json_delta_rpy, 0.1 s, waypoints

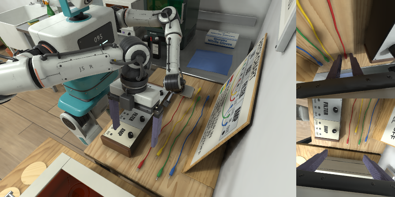R 470 -254 198, 0 -17 -98, 100 0 0, 128. L 487 174 17, 2 64 -76, -100 3 0, 28. Base. Camera 683 -510 657, -38 62 -69, 87 49 -4

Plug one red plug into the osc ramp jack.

{"right": {"position": {"x": 0.4, "y": -0.4, "z": 0.2}, "rotation": {"roll": 0.3, "pitch": -0.2, "yaw": 0.2}}, "left": {"position": {"x": 0.0, "y": 0.1, "z": -2.0}, "rotation": {"roll": -0.4, "pitch": 0.1, "yaw": 0.0}, "grip": 0.00}}
